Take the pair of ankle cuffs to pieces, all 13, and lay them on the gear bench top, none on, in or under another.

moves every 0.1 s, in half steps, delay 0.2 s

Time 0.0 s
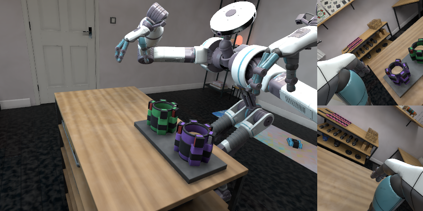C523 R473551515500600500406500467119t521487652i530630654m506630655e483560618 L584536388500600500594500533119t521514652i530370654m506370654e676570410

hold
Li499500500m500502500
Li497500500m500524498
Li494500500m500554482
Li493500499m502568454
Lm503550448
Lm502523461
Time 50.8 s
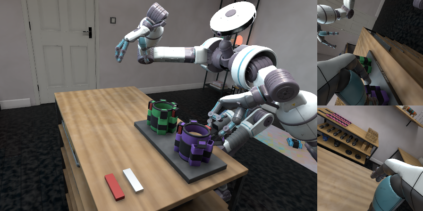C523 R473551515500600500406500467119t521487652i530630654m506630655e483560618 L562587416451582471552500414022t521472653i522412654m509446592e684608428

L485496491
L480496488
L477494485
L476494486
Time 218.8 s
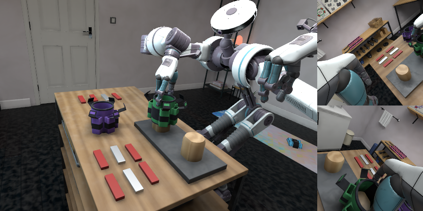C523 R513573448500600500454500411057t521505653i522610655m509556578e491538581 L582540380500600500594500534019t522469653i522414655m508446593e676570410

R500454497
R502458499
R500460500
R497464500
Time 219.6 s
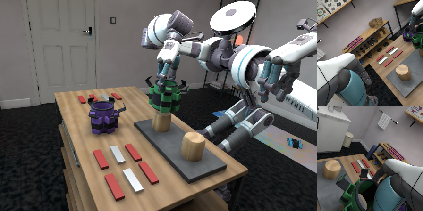C523 R513559448500600500454500411057t521505653i522610655m509556578e492530580 L582540380500600500594500534019t522469653i522414655m508446593e676571410

R501498502
hold
hold
R500500500
R498500504
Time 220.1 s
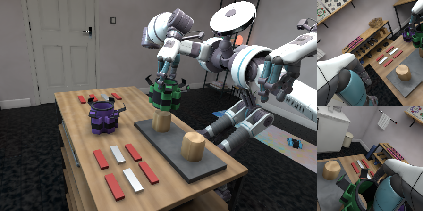C523 R513557448500600500454500411057t521505653i522610655m509556578e492529580 L582540380500600500594500534019t522469653i522414655m508446593e676571410

R495500512500502500500
R486500527500504500500
R477500542500504500500
R469500554500506500500
R465502562500508500500e483502561
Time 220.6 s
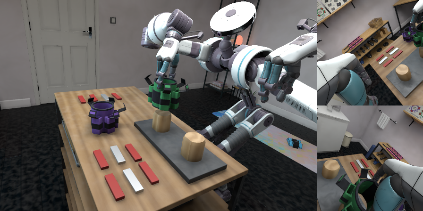C523 R512558452500600500452500412057t521505653i522610655m509556578e490530585 L582540380500600500594500534019t522469654i522414655m508446593e676571410

R462504567500510500500
R459502570500510500500
R457506571502510499500e483508568
R456500570502510499500
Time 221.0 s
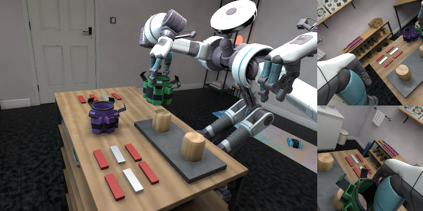C523 R504558465500600499447499415057t521505653i522610655m509556578e486532598 L582540380500600500594500534019t522469653i522414655m508446593e676570411

R459506570502508499500
R462504567502508499500e492504569
R464516566503508500500
R465524562501508502500
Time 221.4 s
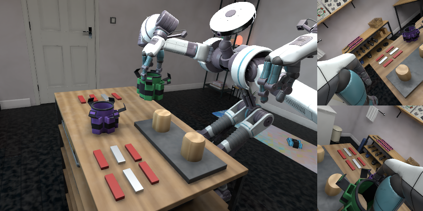C523 R495559480500600499442499419057t521505653i522610655m509556578e484533613 L582540380500600500594500534019t522469653i522414655m508446593e676571410

R464534558500506500500
R466540556502504499500e498524561
R468544555502504499500
R474548550502504499500
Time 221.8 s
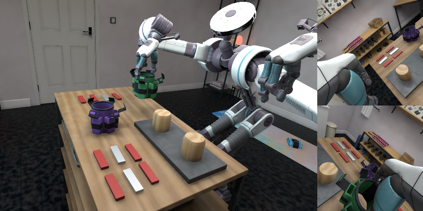C523 R489564491500600499438499422057t521505653i522610655m509556578e483537623 L582540380500600500594500534019t522469653i522414655m508446593e676571410

R479550541502504499500
R483550527
R487550516e501524523
R494550508
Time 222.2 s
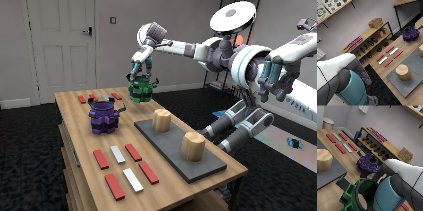C523 R483575503501600500435500424057t521505653i522610655m509556578e484545636 L582540380500600500594500534019t522469653i522414655m508446593e676571410

R497542503
R498534501
R500528503
R501520502
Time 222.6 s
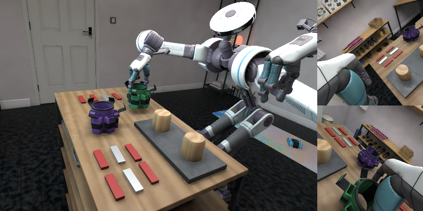C523 R482585504501600500435501424057t521505653i522610655m509556578e484549638 L582540380500600500594500534019t522469654i522414655m508446593e676571410

R501512502498500501500
R501508502
R501506502
hold
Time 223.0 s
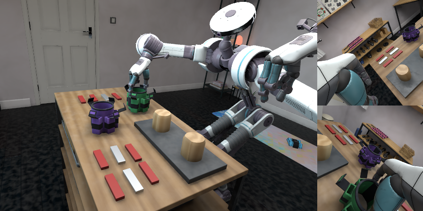C523 R482589504500600500435500424057t521505653i522610655m509556578e484552639 L582540380500600500594500534019t522469654i522414655m508446593e676571410

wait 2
Rt501512500i501488500 Lt500502500i500498500
Rt500501500i500499500 Lt500506500i500495500
Rt500499500i500501500 Lt500509500i499491500
Lt500511500i499489500
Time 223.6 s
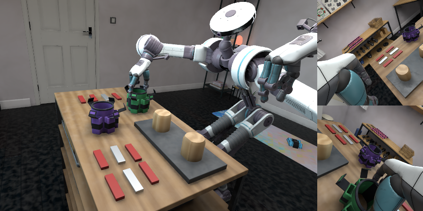C523 R482590505500600500435500424058t521505653i522610654m509556578e484552639 L582540380500600500594500534020t521470654i522413655m508446593e676571410

Rt500499500i500501500 Lt500511500i499489500
Lt500512500i499489500
Rt500496500i500504500 Lt500512500i500489500
Rt500492500i500509500m500499506 Lt500512500i500489500
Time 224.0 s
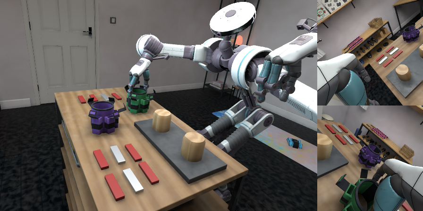C523 R482590505500600500435500424061t521503653i522613654m509556578e484552639 L582540380500600500594500534041t521484654i521399655m508446593e676571410

Rt500490500i500508501m500499507 Lt500512500i500489500
Rt500490500i500507500m500500507 Lt500512499i500489499
Rt500492499i500507499m500500507 Lt500511499i500489499
Rm500500507 Lt500511500i500492500
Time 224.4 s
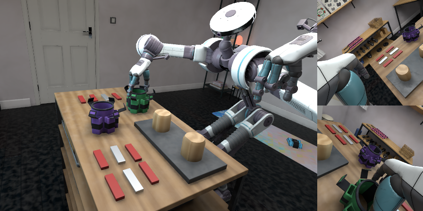C523 R482590504500600500435500424076t521492653i521623655m509555585e484552639 L582540380500600500594500534063t521499654i521385655m508446593e676571410

Rm500499506 Lt500510499i500492499
Li500494499
hold
Rm500500501
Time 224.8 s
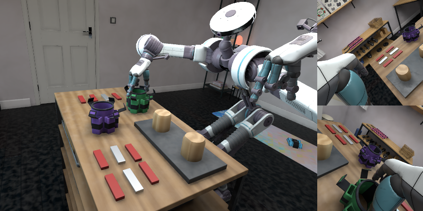C523 R482590504500600500435500424082t521488652i521626654m509555592e484552639 L582540380500600500594500534081t521511653i521374654m508446593e676571410

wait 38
R500498500
R500496500
R499488498e500484497
R499478498
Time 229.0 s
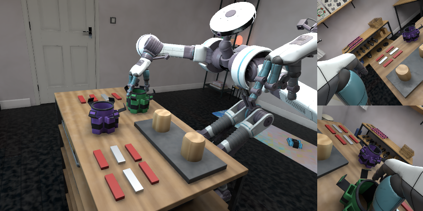C523 R482589505500600500435500424082t521488652i521626654m509555593e484552639 L582540380500600500594500534083t521512652i521372653m508446593e676571410

R502464499
R503452500
R501442502
R501436504
